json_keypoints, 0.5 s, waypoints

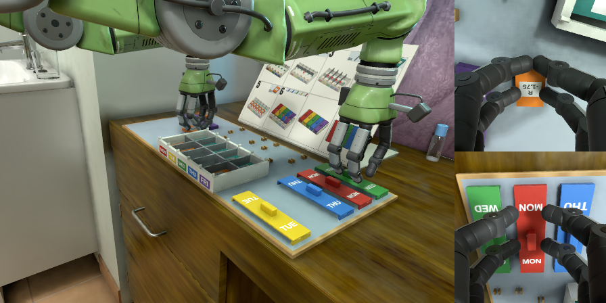R 577 -274 69, 0 0 -100, -100 0 0, 20, tips 18 -18 147, 18 18 147, -18 18 146, -18 -18 146. L 520 156 34, 0 0 -100, -97 -22 0, 0, tips 18 8 144, 18 -5 143, -18 -17 147, -18 18 147. Base. Camera 81 -541 309, 57 73 -39, 80 -60 4
{"right": {"points": [577.4, -273.6, 188.9, 597.3, -273.6, 68.9, 557.1, -273.6, 68.9], "thumb": [18.4, -17.7, 146.5], "index": [18.4, 18.5, 146.9], "middle": [-18.4, 17.8, 146.4], "ring": [-18.4, -18.1, 146.2]}, "left": {"points": [519.8, 155.8, 153.7, 510.4, 153.6, 33.6, 529.9, 158.0, 33.7], "thumb": [18.3, 8.4, 143.6], "index": [18.4, -5.1, 142.6], "middle": [-18.4, -16.8, 146.6], "ring": [-18.4, 17.5, 146.8]}, "base": [0.0, 0.0, 0.000]}

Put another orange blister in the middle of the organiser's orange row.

{"right": {"points": [577.4, -273.7, 189.0, 597.3, -273.6, 69.0, 557.2, -273.6, 69.1], "thumb": [18.4, -17.0, 146.2], "index": [18.4, 18.6, 146.8], "middle": [-18.4, 18.1, 146.5], "ring": [-18.4, -18.4, 146.3]}, "left": {"points": [492.8, 100.9, 205.2, 480.4, 90.1, 85.2, 504.6, 111.9, 85.1], "thumb": [18.3, 14.6, 146.5], "index": [18.4, -14.7, 146.2], "middle": [-18.4, -12.0, 146.3], "ring": [-18.4, 12.2, 147.0]}, "base": [0.0, 0.1, 0.000]}
